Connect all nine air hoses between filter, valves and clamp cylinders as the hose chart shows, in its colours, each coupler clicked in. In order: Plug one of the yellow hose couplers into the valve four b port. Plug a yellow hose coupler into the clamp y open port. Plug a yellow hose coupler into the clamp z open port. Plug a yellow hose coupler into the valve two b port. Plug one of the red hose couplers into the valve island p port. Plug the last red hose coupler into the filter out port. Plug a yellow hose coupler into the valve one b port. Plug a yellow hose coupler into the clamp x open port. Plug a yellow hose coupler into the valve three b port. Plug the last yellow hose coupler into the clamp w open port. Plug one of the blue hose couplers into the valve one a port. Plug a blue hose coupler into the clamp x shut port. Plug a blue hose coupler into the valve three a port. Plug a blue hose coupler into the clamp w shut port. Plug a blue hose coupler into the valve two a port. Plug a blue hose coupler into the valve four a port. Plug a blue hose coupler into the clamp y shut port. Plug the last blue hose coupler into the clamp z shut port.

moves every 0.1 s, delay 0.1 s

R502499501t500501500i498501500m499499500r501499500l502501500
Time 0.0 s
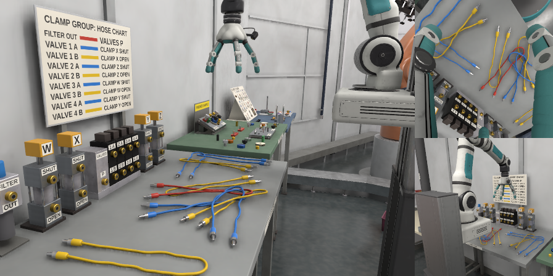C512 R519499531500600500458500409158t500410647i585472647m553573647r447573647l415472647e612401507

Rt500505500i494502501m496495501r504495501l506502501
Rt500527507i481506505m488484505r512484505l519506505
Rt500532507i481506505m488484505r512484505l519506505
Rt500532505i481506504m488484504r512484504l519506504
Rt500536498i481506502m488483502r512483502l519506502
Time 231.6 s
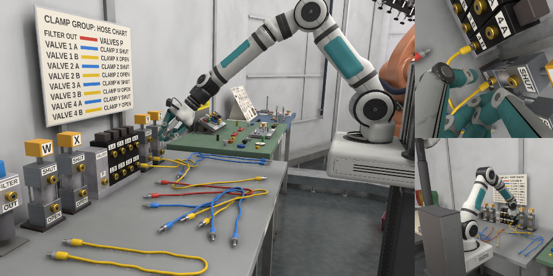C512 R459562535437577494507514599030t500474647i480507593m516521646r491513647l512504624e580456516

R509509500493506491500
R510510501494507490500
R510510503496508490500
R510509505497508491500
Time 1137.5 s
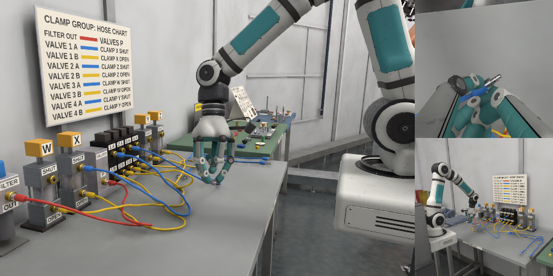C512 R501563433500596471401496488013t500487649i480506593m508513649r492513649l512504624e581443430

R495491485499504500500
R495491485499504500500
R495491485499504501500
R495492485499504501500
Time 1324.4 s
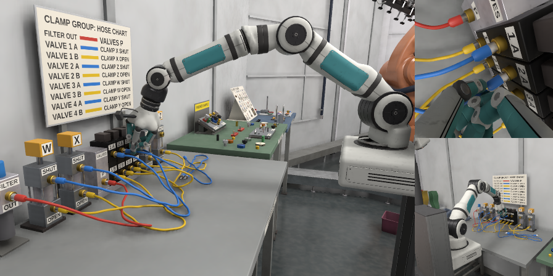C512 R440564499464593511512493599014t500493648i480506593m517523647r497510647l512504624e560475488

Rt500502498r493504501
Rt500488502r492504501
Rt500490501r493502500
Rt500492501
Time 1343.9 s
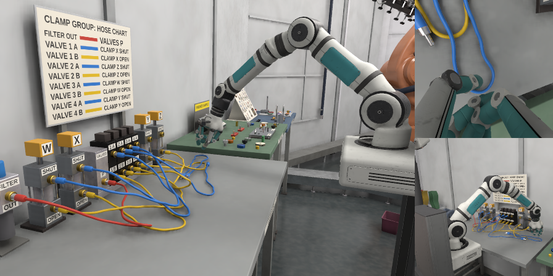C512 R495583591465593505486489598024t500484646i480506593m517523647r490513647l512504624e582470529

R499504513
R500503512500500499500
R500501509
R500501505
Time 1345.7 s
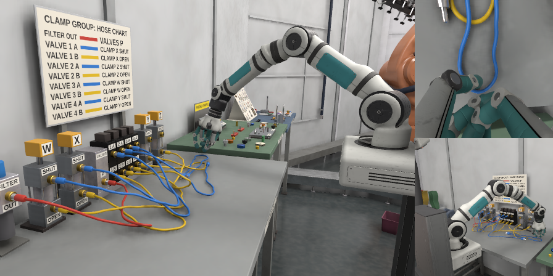C512 R495586591470595497449487585024t500484646i480506593m517523647r490513647l512504624e579476533

R502500492501483499500
R503501492501483499500
R503501492501483499500
R503500492500483499500
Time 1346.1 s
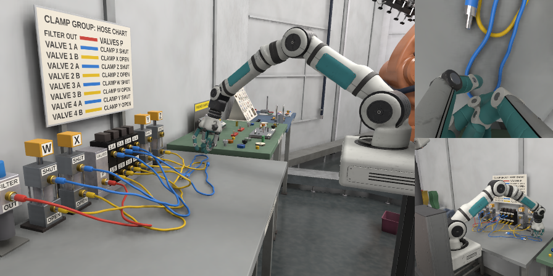C512 R496587588473596491429486569024t500484646i480506593m517523647r490513647l512504624e578477533

R503499493500483500500
R503500492501484500500
R503500492501484500500
R503500492500483501500
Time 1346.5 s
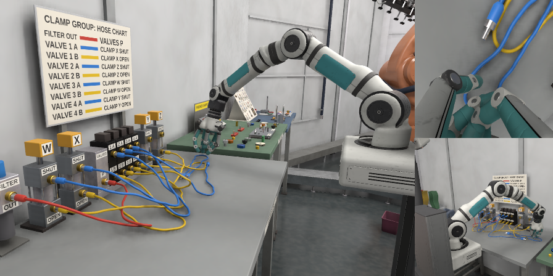C512 R497587584477596486413486548024t500484646i480506593m517523647r490513647l512504624e578478533

R503500493500483501500
R503500493500483501500
R502499492500484501500
R502499493499487501500
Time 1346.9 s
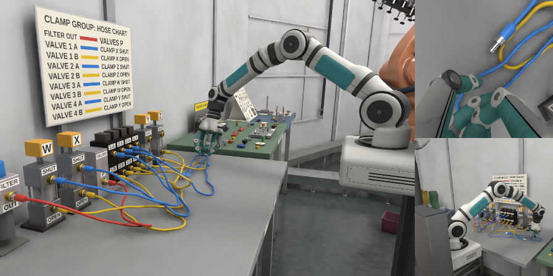C512 R498588581480596480404485524024t500484646i480506593m517523647r490513647l512504624e577478533

R502500495499491501500
R502500498500495500500
hold
hold
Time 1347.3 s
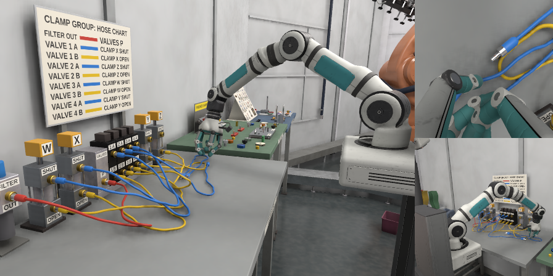C512 R498588579482596477402485512024t500484646i480506593m517523647r490513647l512504624e577479533

hold
R500500498500501500500
R499501497499502499500
R498502495499503498500
R497503493499504498500
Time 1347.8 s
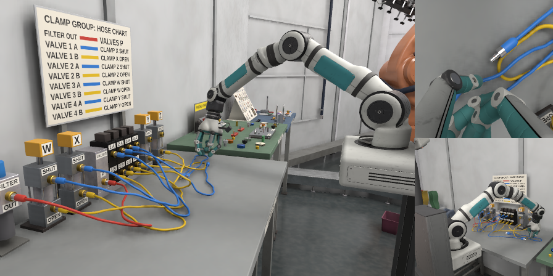C512 R498589578483596477402486515024t500484646i480506593m517523647r490513647l512504624e576480533

R497504492499504498500
R497504492499504498500
R497504493499504498500
R497504495499503498500
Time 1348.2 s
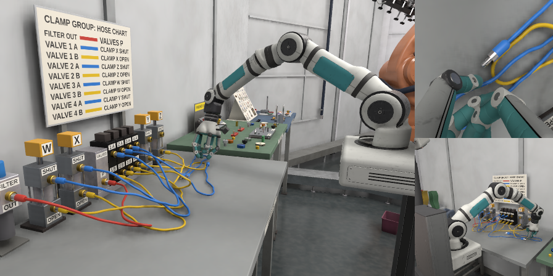C512 R496590575484596477403489520024t500484646i480506593m517523647r490513647l512504624e574480532

R499503497499502499500
R500503498
R501503499
R501503500
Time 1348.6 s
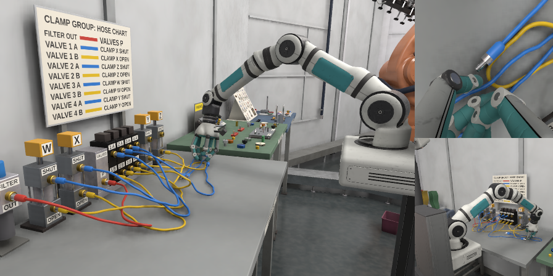C512 R495593574485596476403491524024t500484646i480506593m517523647r490513647l512504624e573482532

R501502500
R501501500
Rr500499500
R501501499t500501500r499499500
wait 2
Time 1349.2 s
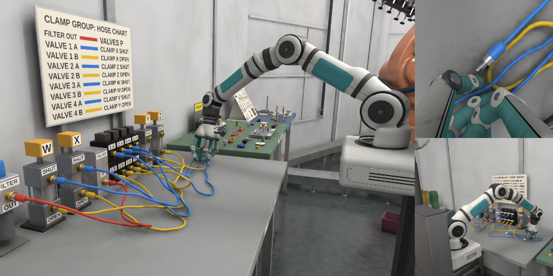C512 R495593574485596476403491524023t500485646i480506593m517523647r491513646l512504624e573482532

Rt500507500r504493499
Rt500510501
Rt500508501r503494500
R501501500r502495499
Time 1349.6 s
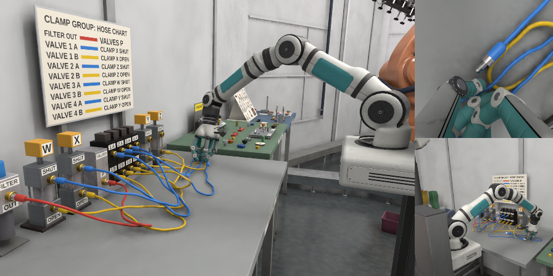C512 R495593574485596476403491523016t500492648i480506593m517523647r493510647l512504624e573482532

Rt500501500
Rt500503498r503494498
hold
hold
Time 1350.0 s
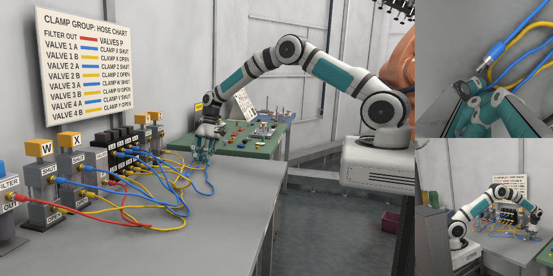C512 R495593574485596476403491523016t500491649i480506593m517523647r494508648l512504624e573483532

hold
R501501500
R502499500
R502496502501500500500
R502493503
R502490503501500500500
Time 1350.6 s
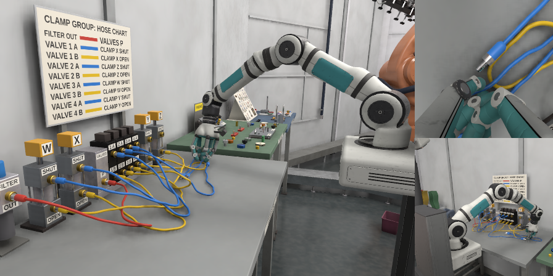C512 R495592574485596476403491523016t500490649i480506593m517523647r494508648l512504624e573482532

R503489504502500500500
R504489508503500500500
R506488512504499500500
R507487514505499501500
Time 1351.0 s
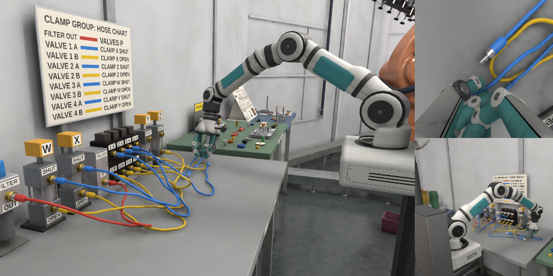C512 R496588577486597480403490523016t500490649i480506593m517523647r494508648l512504624e575479532

R508487515506499501500
R508487516506499501500
R506487515506499501500
R506487515506499501500
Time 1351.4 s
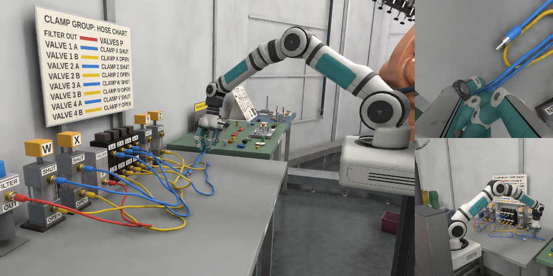C512 R499582585484598488403487520016t500490649i480506593m517523647r494508648l512504624e578475531

R507486514506499502500
R508485514506500502500
R508485514507500502500
R507485514507500502500
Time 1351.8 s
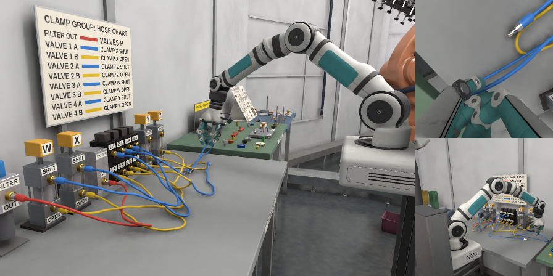C512 R502577590482598496403484518016t500490649i480506593m517523647r494508648l512504624e581472531

R507485513506500502500
R507485513506500502500
R507486513506499502500
R506487511505499501500
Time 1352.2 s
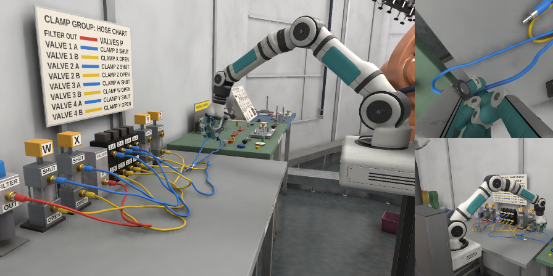C512 R505570598479598506404478516016t500490649i480506593m517523647r494508648l512504624e586467529

R505491508504500501500
hold
hold
hold
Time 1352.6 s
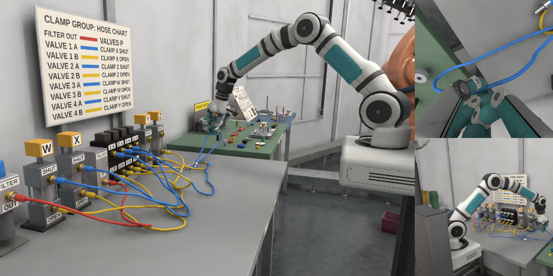C512 R506568601478597511404476514016t500490649i480506593m517523647r494508648l512504624e587466528

hold
hold
hold
R500499499
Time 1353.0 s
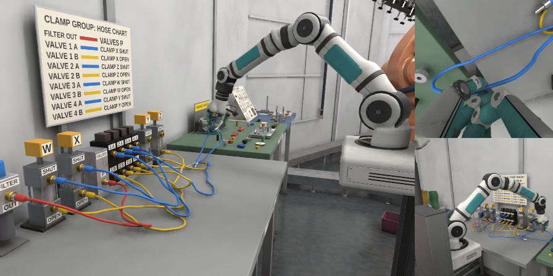C512 R506568601478597511404477514016t500490649i480506593m517523647r494508648l512504624e587466528

hold
hold
hold
R501498499
R501496498
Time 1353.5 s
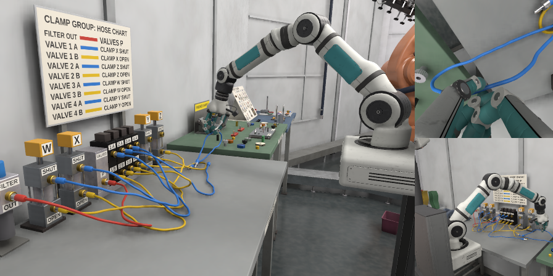C512 R506568600478597511404477514016t500490649i480506593m517523647r494508648l512504624e587466528

R501493497
R501490496501501500500
R500487494501502500500
R500484492501502500500
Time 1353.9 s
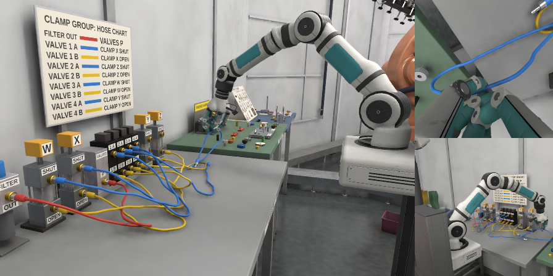C512 R506565599478597512404476515016t500490649i480506593m517523647r494508648l512504624e588464526

R500482491502502500500
R501480490
R501479489501502500500
R501480489502502500500
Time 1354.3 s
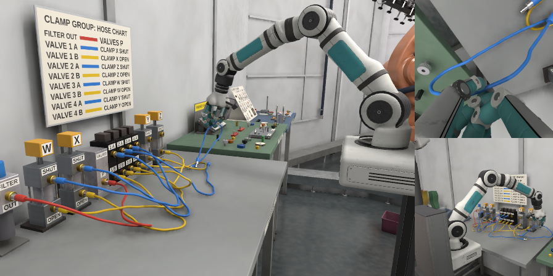C512 R506557595478597514404476517016t500490649i480506593m517523647r494508648l512504624e590459521

R501480489502503500500
R500479489501503501500
R501479489501503501500
R502480489501504500500
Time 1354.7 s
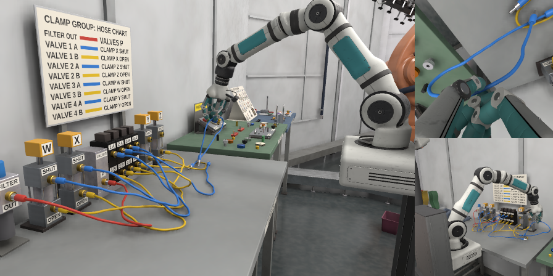C512 R505548590478596518405475520016t500490649i480506593m517523647r494508648l512504624e593455516

R502479488501505500500
R502479488501505500500
R502479488501505500500
R503480488502505500500
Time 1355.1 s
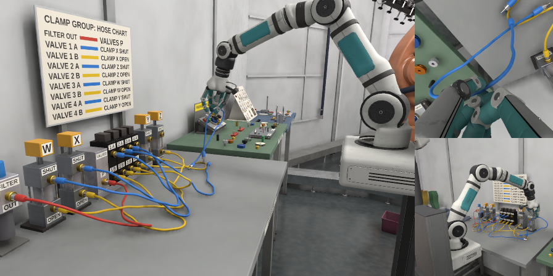C512 R506539585480596521407474527016t500490649i480506593m517523647r494508648l512504624e597451511

R503482489501505500500
R503482491501504500500
R502485493501504500500
R502489494501503501500
